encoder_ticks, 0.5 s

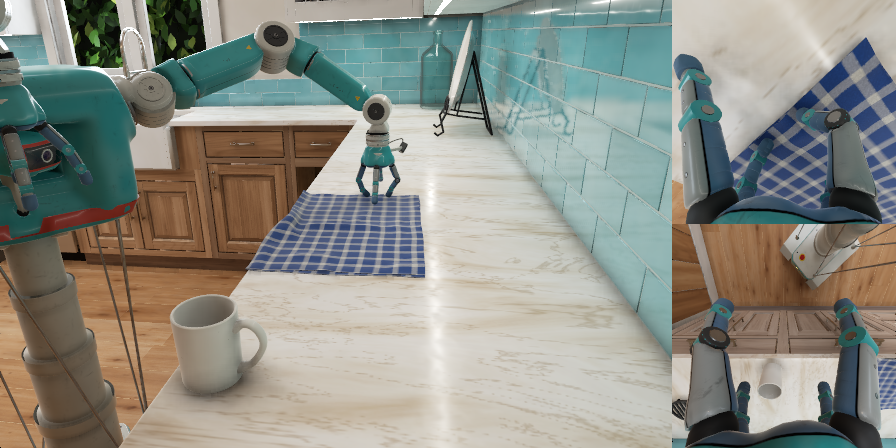R joints 106 28 -70 84 107 -97 -10, 418 0 233, 0 0 -100, 0 100 0, 126, tips 0 -73 123, 72 0 123, 0 72 123, -72 0 123. L joints 34 112 -84 73 -47 55 1, 203 768 14, 0 0 -100, 70 71 0, 40, tips 0 27 123, 94 0 110, 0 -27 123, -92 0 112. Torso joints 478. Camera 1141 -23 401, -77 53 -36, 58 81 -3
3256,2362,1257,2999,3265,942,1934,126,0,-73,123,72,0,123,0,72,123,-72,0,123,2433,3322,1094,2875,1509,2674,2064,40,0,27,123,94,0,110,0,-27,123,-92,0,112,478

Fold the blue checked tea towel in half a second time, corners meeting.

3257,2361,1257,2997,3265,941,1934,126,0,-73,123,72,0,123,0,72,123,-72,0,123,2432,3316,1092,2871,1510,2674,2060,28,0,19,123,97,0,107,0,-21,123,-96,0,108,477
